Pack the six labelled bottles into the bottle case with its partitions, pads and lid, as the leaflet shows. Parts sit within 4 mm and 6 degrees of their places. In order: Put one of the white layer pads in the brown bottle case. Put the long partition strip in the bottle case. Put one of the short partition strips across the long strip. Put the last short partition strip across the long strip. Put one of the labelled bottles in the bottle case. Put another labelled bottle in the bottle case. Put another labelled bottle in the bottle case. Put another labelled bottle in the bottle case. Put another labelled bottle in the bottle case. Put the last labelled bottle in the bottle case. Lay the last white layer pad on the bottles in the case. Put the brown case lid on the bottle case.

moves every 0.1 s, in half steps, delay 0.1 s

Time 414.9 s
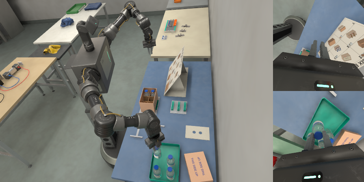C544 R484766395501600500584499554027e430672379 L491735610500600500600500505012e462647660

R481470615500478502500
R481474621500476502500
R479474623500476500500
R477472625502476500500e555476536
R475472625502478500500e562472547
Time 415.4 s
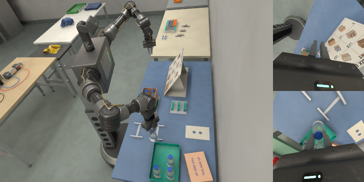C544 R479758425500600499571500570027e439667385 L491735610500600500600500505012e462647660

R477472623502476502500e570470555
R479474623500476500500e573474563
R479472623500476500500e577474573
R477474621500478500500e577474583
R477474623502476502500e578472593
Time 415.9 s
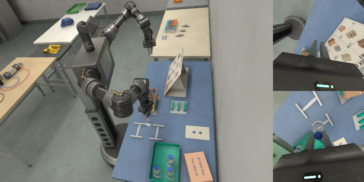C544 R474752453501600499557500582027e457660401 L491735610500600500600500505012e462647660

R479478623502476502500e576472603
R479476623502478500500
R479476623500478500500
R479472621500478500500
R479472621500476500500
